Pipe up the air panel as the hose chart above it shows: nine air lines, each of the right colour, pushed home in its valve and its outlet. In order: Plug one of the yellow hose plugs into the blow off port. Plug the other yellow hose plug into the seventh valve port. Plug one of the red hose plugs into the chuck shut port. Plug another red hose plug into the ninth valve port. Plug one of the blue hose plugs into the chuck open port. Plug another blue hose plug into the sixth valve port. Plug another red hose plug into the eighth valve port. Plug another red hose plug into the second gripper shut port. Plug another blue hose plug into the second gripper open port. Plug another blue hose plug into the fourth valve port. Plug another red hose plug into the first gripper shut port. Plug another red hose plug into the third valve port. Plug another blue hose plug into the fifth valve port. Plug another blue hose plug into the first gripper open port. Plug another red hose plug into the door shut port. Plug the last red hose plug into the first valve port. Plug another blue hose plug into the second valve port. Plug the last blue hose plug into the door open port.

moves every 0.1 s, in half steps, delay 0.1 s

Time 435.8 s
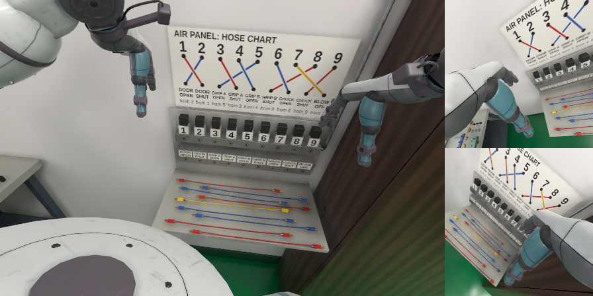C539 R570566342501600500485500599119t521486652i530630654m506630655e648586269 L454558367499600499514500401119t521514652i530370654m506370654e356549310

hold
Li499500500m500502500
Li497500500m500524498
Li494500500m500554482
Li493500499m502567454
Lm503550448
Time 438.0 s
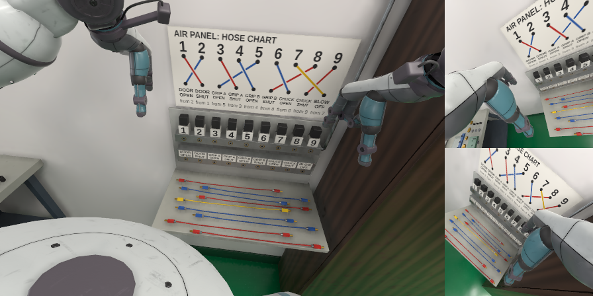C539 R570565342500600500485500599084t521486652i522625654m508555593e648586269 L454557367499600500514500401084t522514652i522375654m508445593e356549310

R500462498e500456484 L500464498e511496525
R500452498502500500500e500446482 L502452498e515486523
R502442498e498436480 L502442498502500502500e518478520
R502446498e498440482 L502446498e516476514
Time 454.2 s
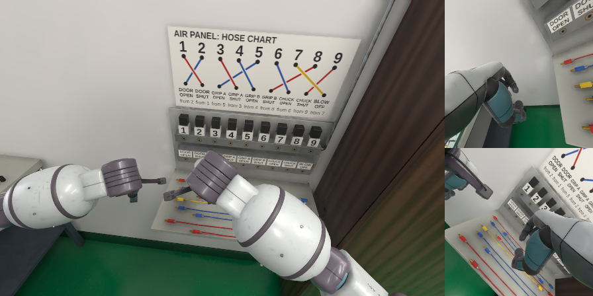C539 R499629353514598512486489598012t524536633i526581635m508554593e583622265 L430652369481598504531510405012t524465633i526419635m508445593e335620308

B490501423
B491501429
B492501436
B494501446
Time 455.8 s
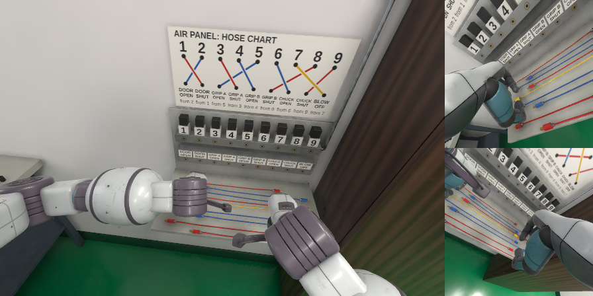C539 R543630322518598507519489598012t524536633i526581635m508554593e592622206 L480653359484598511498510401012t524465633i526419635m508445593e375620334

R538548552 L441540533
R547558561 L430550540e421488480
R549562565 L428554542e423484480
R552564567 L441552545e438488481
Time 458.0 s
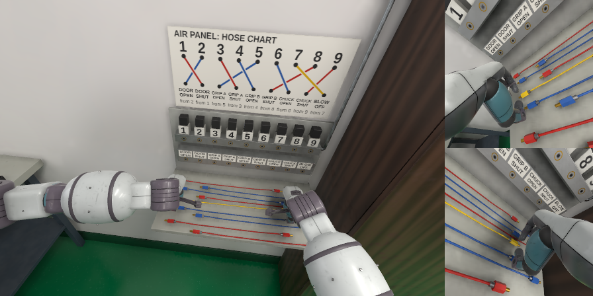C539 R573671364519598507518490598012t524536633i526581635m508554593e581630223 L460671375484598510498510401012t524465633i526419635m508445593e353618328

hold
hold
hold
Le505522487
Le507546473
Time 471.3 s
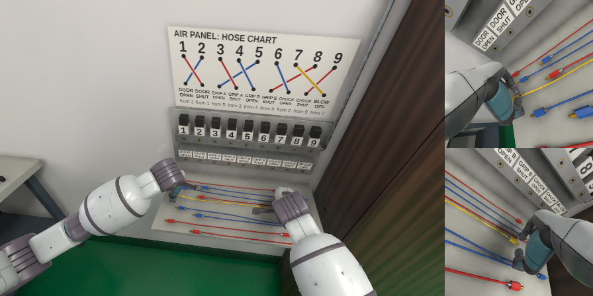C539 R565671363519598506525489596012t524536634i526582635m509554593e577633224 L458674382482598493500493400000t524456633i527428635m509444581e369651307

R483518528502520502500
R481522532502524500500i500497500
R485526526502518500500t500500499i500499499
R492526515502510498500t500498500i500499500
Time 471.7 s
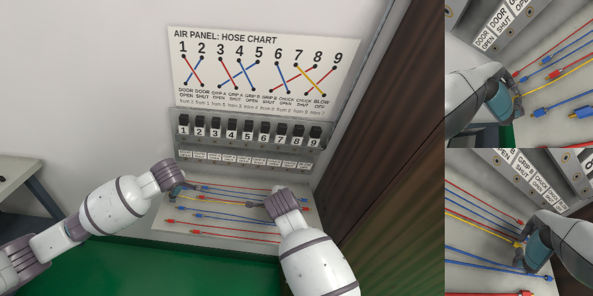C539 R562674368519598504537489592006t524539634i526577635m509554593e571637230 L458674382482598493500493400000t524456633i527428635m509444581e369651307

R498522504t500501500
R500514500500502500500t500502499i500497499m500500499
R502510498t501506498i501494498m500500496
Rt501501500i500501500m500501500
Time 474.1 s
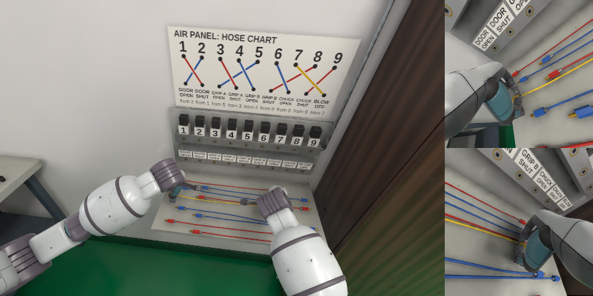C539 R561677370519598504542488590000t524546632i527573635m509554582e569638232 L458674382482598493500493400000t524456633i527428635m509444581e369651307

R500480500
Ri502492496m500501498
hold
hold
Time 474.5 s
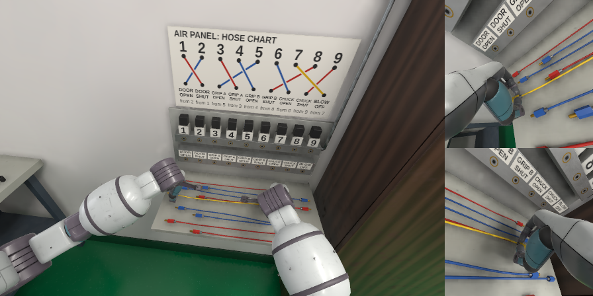C539 R561674370519598504542488590000t524546632i527573635m509555580e569637233 L458674382482598493500493400000t524456633i527428635m509444581e369651307

hold
R500500500
hold
R502498500
hold
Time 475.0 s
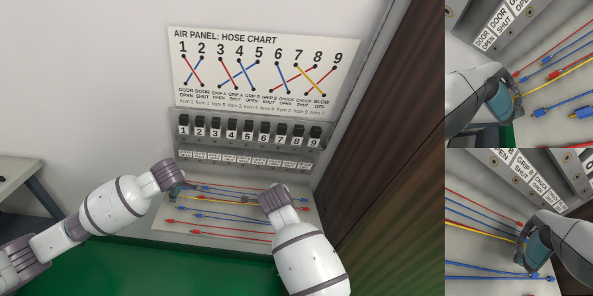C539 R561673370519598504542488590000t525546632i528573635m509555578e569637233 L458674382482598493500493400000t524456633i527428635m509444581e369651307

hold
hold
R500490500 L498488500
R498474500 L498474500
R496452500500494500500 L498454500502506500500
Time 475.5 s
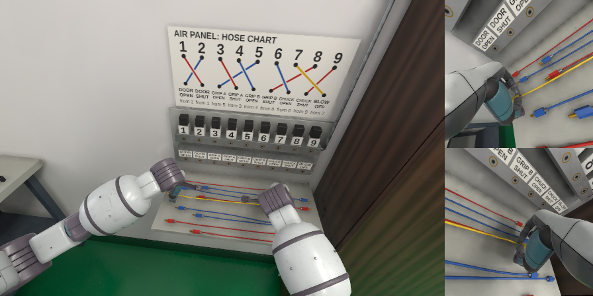C539 R561673370519598504542489590000t525546632i528573635m509555578e569637233 L458673382482598493500493400000t524456633i527428635m509444581e369651307

R496440498500486500500 L500444498500512502500
R495436494500478500500e533468492 L502438496500522502500
R495442492500470502500 L505440493500530500500
R495448492500464502500 L507446491500536500500i501505497m500500499
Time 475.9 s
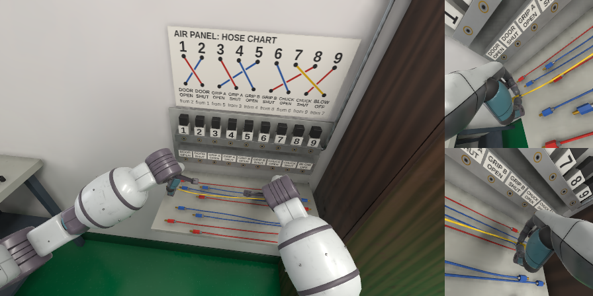C539 R560661369519598506534488593000t525546632i528573635m509555578e573632233 L457662382481598496491494401000t524456633i527428635m509444581e368647311

R495452492498462500500 L509450491498538500500
R502458496496462498500 L519458490498538498500t501496499i501506497m500500498
R506468497494462497500 L529466491500536496500t501495498i501507496
R514484500491462493500 L541476491502532496500t501494498
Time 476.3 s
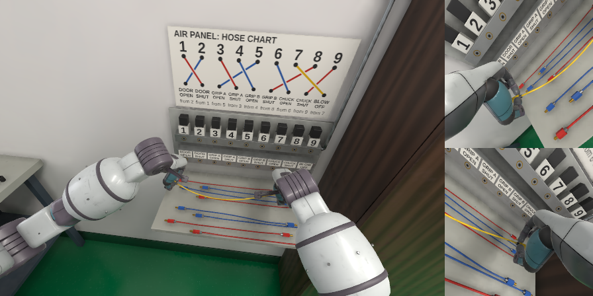C539 R560651368518598509508489599000t525546632i528573635m509555578e580625230 L460652380480598501466494406000t524456633i527428635m509444580e364642314

R518492502489464491500 L551482492502532496500t501493497i502508495
R522498502487464489500 L557488490502532496500t500494498i501507496e513492513
R520496502487464489500 L557488490501530494500t500493498
R521494504489464489500 L557488492503530494500t500493497i501508495
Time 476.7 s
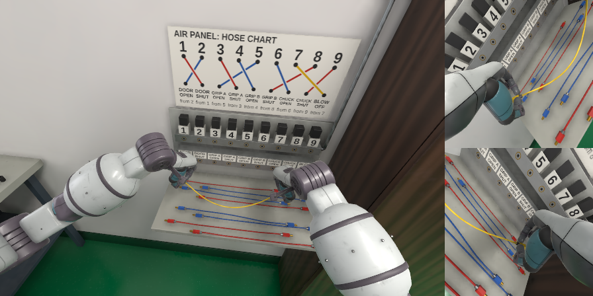C539 R563649368523597507482497598000t525546632i528573635m509555578e585618231 L470648378483598507445496417000t525456633i528428635m509444579e366641317

R520498502487466489500 L557488492503530494500
R520498502487466489500 L557488490501532494500
R520496502489466487500 L557488490501532494500
R520498502489464487500 L555490492501530494500
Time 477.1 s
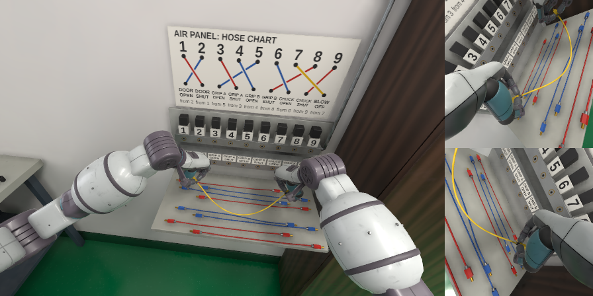C539 R568648368530595505458508590000t525546632i528573635m509555578e586612235 L482645376488599512428500431000t525456633i527428635m509444579e371640319

R520498502487464487500 L555490492503530494500
R520494502487466487500 L557486492503530494500
R520496500487466487500 L557488490501532494500
R522498500487466487500 L557488492501532494500
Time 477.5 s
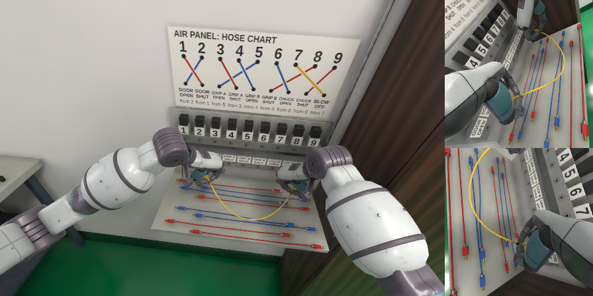C539 R572647369537593506438520576000t525546632i528573635m509555578e587606239 L494643375495599516415504448000t525456633i527428635m509444579e376638322

R522496502487466487500 L555488492503530494500
R520498502487466487500 L555488492504530496500
R520498502489466487500 L555488492502530496500
R522496500489466487500 L555488492501532494500
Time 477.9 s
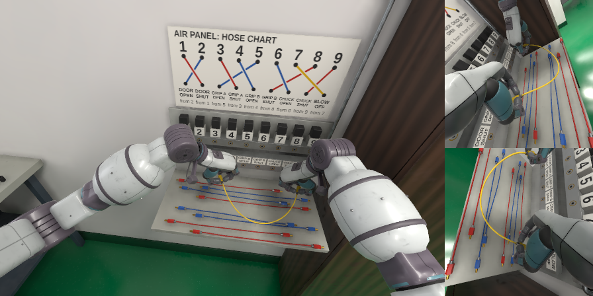C539 R577647369544590508424533556000t525546632i528573635m509555578e586601244 L506640373501598518405507468000t525456633i527428635m509444579e383637325

R520498502487466487500 L555488492503530494500
R519496508487468489500e489470531 L554488496503528494500
R518496518489472489500 L551488506502526496500
R518498540493480491500 L543494523500518496500
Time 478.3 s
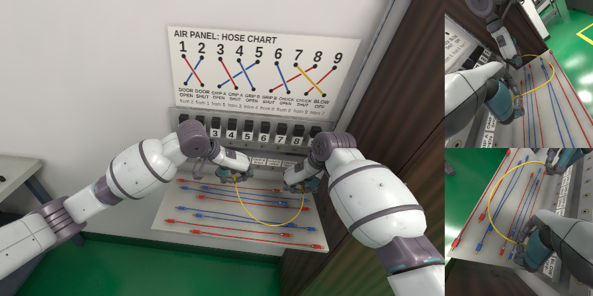C539 R581646370549586512416543533000t525546632i528573635m509555578e584597249 L518637371509598519401511490000t525456633i527428635m509444579e390635327

R515504563495488494500 L534496536500512498500
R518512572496496498500 L522500540
R522518570 L514498535
R524530556498502498500 L506500519
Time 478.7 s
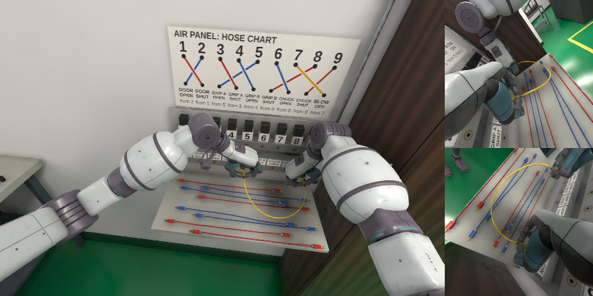C539 R585647380551585513415547522000t525546632i528573635m509555578e575591262 L525636377512598518401512500000t525456633i527428635m509444579e398631331

R529534541498502498500 L503498508t500496498i501506497
R523528526498502498500 Lt500498499i501504498
R516520516
R507512507 Lm500500501
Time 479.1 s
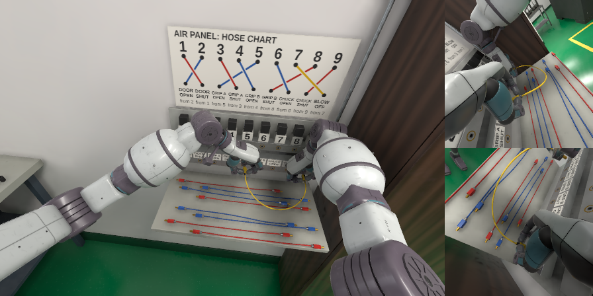C539 R590653389550586510415547521000t525546632i528573635m509555578e562587275 L526636380512598518401512499000t525456633i527428635m509444579e400630331

hold
R502500500
hold
hold
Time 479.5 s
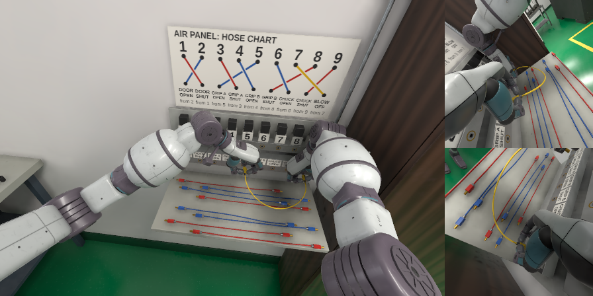C539 R591654390551585510415548522000t525546632i528573635m509555578e560587277 L526636380512598518401512499000t525456633i527428635m509444580e399630331

R498496504
R499492508502500500500t502507497
R499492508
R501498506
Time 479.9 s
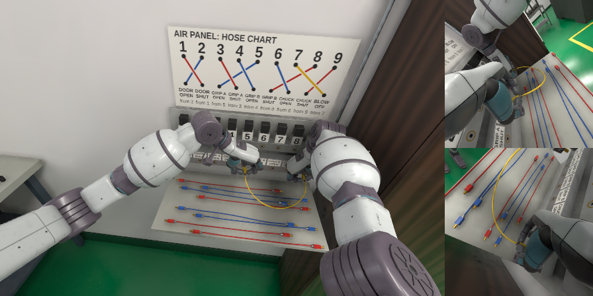C539 R591653391551585511415548522000t525546632i528573635m509555578e559587277 L526636380512598518401512499000t525456633i527428635m509444580e399630331

hold
hold
R498496504
R498496502
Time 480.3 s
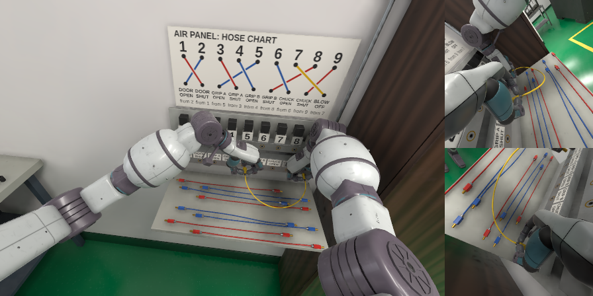C539 R591653392551585511415548522000t526546632i528573635m509555578e559586278 L526636380512598518401512499000t525456633i527428635m509444580e400630331

R498494502
R500494500
R500498500
R502504502
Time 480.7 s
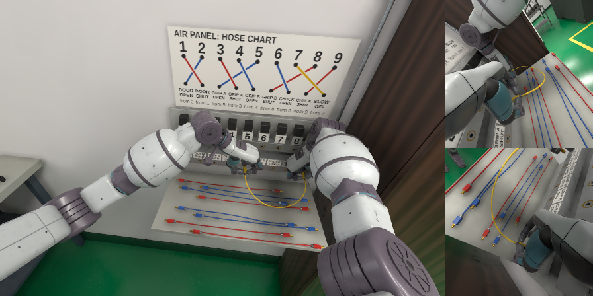C539 R591652392551585511415548522000t526546632i528573635m509555578e559586278 L526636380512598518401512499000t525456633i527428635m509444580e399630331

R502508502
R502508502
R502510500
R502508500
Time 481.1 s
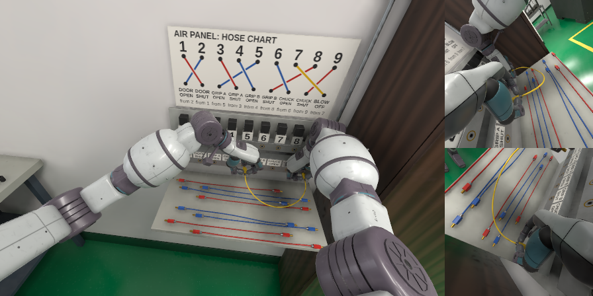C539 R591653392551585511415548522000t526546632i528573635m509555578e558586279 L526636380512598518401512499000t525456633i527428635m509444580e399630331

hold
R500496502
R498492504
R498492504
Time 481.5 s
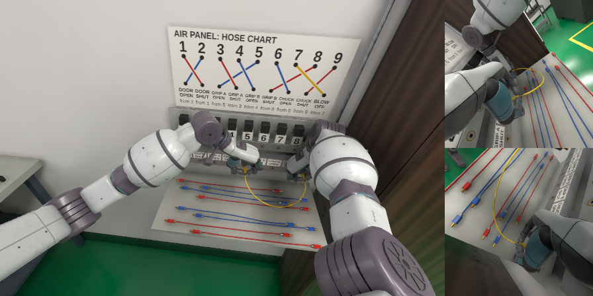C539 R592654392551585511415548522000t526546632i528573635m509555578e557586279 L526636380512598518401512499000t525456633i527428635m509444580e399630331

hold
hold
hold
hold
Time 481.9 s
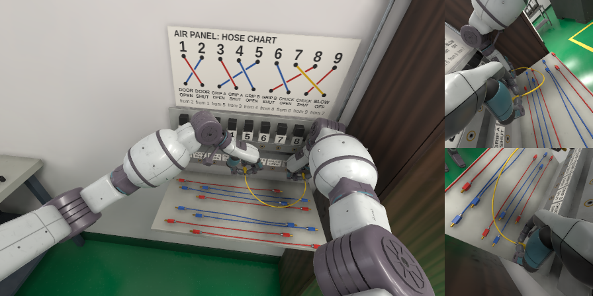C539 R591653393551585511415548522000t526546632i528573635m509555578e557585279 L526636380512598518401512499000t525456633i527428635m509444580e399630331

R500498504502498500500t500511495i501488494m500500501
R499496508506498499500t501515492i502485491
R497492510512494499500
R495488511516492498500t501515492i503483491
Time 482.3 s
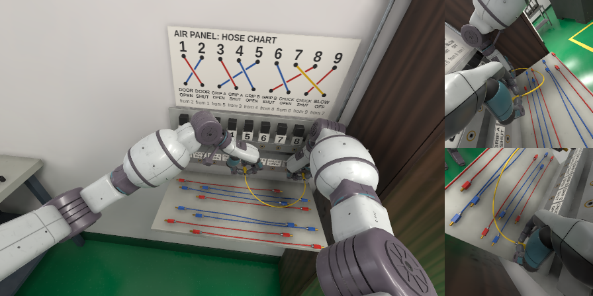C539 R591653393551585514415548522000t526547632i527573636m509555579e558586278 L526636380512598518401512499000t525456633i527428635m509444580e400630331

R495486511518490498500m500501500
R493484513518490500500e538512464
R493486511514492500500e524504477
Re507498493
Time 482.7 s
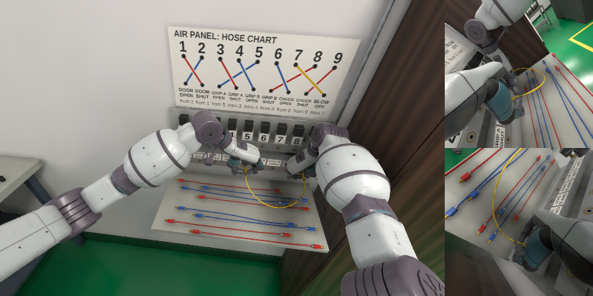C539 R591652394551582527414547522000t527547633i527573637m509556579e567591270 L527636380512598518401512499000t525456633i527428635m509444580e400630331

R495490511
hold
hold
hold
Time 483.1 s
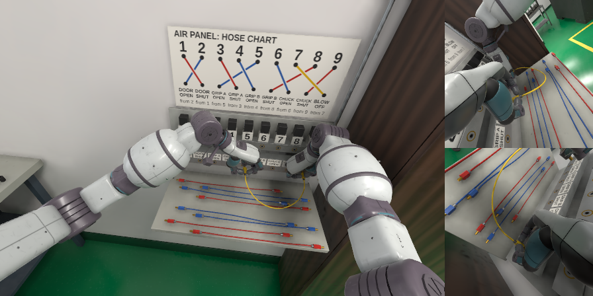C539 R591651395551581529414546521000t527547633i527573637m509556578e568591269 L526636380512598518401512499000t525456633i527428635m509444580e399630331

hold
hold
hold
hold
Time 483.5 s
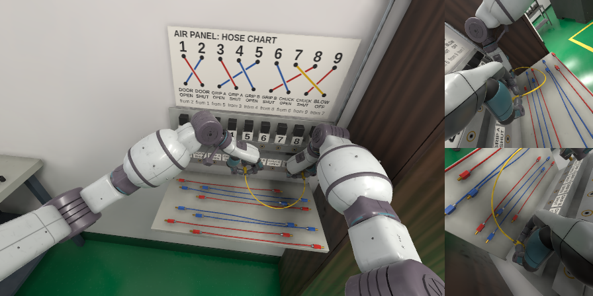C539 R591651395551581529414546521000t527546633i527573636m509556578e568591269 L526636380512598518401512499000t525456633i527428635m509444580e399630331

R497494506
R497494506500502500500
Rt501516490
hold
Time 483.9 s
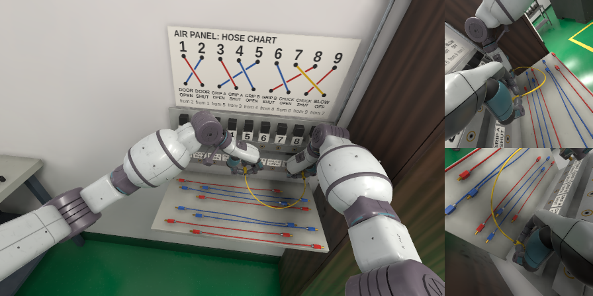C539 R591651395551581529414546521000t526546633i527572636m509556578e568591269 L526636380512598518401512499000t525456633i527428635m509444580e399630331

R496496502498502500500t500514492i502487492
R496496498494504501500t500512493i502488493
R493498487488508501500t500511494i502489494
R489498475484510502500t501510494i502490495 L498500500
R486492461482510502500i502491495 L500500496
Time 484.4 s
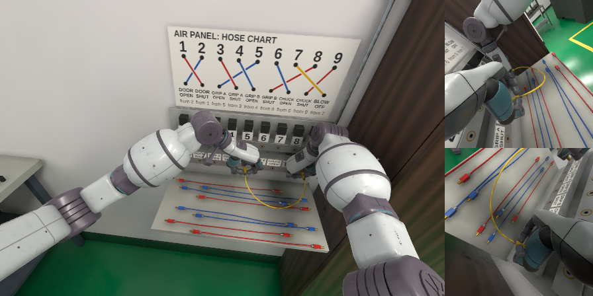C539 R590651394551582524414547522000t525546633i527572636m509556579e567590270 L526636380512598518401512499000t525456633i527428635m509444580e399630331

R481476454486508502500t501509495 L501498494
R478468442492506501500i501492496 L501496488
R478472428496502500500 L498496480
R481482416i501493496e570516420 L497498472
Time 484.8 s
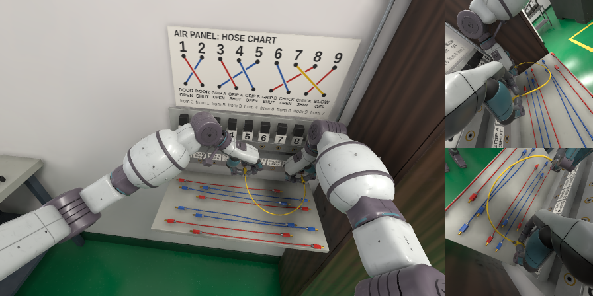C539 R586648384552584514415548522000t525546633i527572636m509556579e572591265 L526636379512598518401512499000t525456633i527428635m509444580e399630331

R486490407 L496498466
R486496413500504504500t502508495 L488500467500496500500
R486500427501510506500 L479502472500490500500
R483502454505518510500 L462506482500482500500t500496499
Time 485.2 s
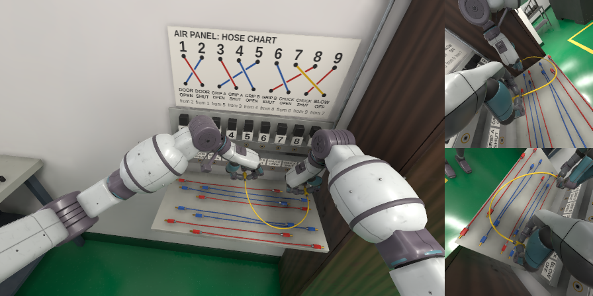C539 R583645366552584514416548523000t525546633i527573636m509556579e586595247 L525636372512598518401512498000t525456633i527428635m509444580e397633329

R478502478507526513500i501493497 L447510494500474500500i501505497m500500499
R475502497510530515500 L434514501498468500500t500495498i501506496
R474502505512534517500 L430514506498466500500t500494497i501507496
R476504505512536517500 L428514506498464502500t500493497i501508496
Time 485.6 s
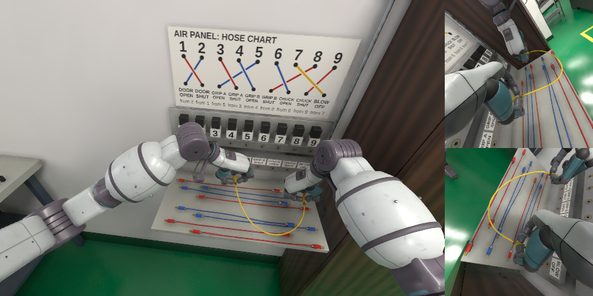C539 R578646360547588510417540539000t525546633i527573636m509556579e590599239 L515638370509598520403512481000t525456634i527428635m509444579e387637326

R476504505514536517500 L430514504500464502500
R476502505514534515500 L430512506500464502500
R476502505514534515500e504518477 L430514504500464500500i502508495
R475502507514534517500 L428514506500464500500
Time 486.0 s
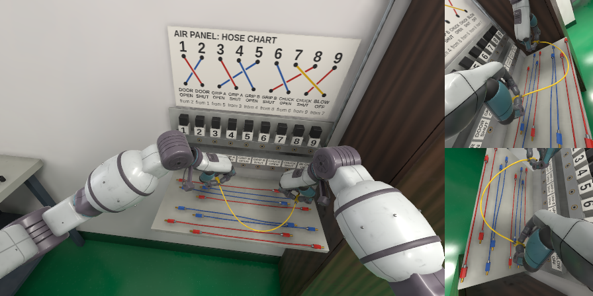C539 R573647361539592507427527563000t525546633i527573636m509556579e590605235 L500641371503598520410512457000t524456633i527429635m509444579e376640320

R477504507514534517500 L428516506500464502500
R474506505514534517500 L428514506498464502500
R476502505514534515500 L430514506498462502500
R476504505514534515500 L430514506500462502500
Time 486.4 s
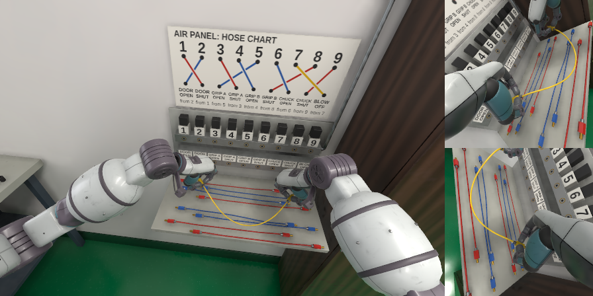C539 R567648362530595507443512581000t525546633i527573636m509556579e590609231 L485644373498598520424512436000t524456633i528429635m509444579e367643315

R476504505514536515500 L428516506500464502500
R474504503514536515500t503509495i501494497 L428516506500464502500
R474504505514534515500 L428516506500464502500
R478510504511534513500 L436520505498462502500
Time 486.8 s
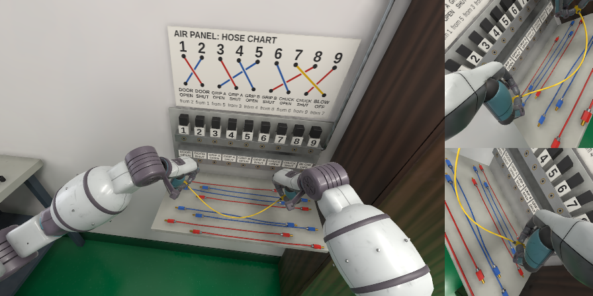C539 R562649363522597509465499593000t525546633i527573636m509556579e588616227 L470647374494598518444512418000t524456633i528429635m509444579e360645309

R484522504509536511500 L449528508498462502500
R493534507509538507500 L467540508500462502500
R499546508504540504500 L481550508500460504500
R503556508502540500500 L491556509500460504500
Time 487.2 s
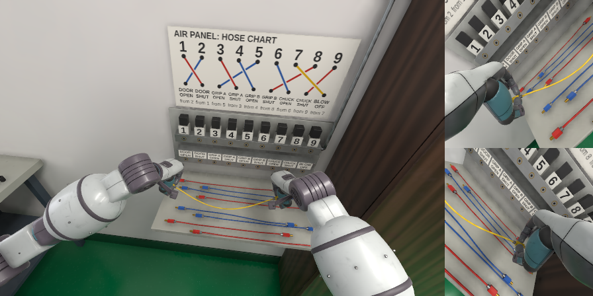C539 R559652365516598511490490599000t526546633i527573636m509556579e584623225 L458653375489598515468511406000t524456633i528429635m509444579e358649303

R505558508502538498500e469534509 L497556510500462502500
R505556506500530498500 L499554506500468502500
R502550504500522498500 L500546504500478502500
R502546502500512498500 L500538502500488502500e509510493
